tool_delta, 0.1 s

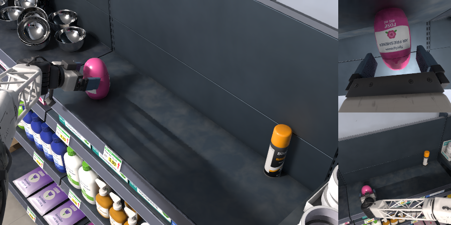R -244 860 1116, 67 43 61, -67 0 74, 94. Camera 956, 1 67 74, 100 -2 0

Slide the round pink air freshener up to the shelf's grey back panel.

R500500520500500500500
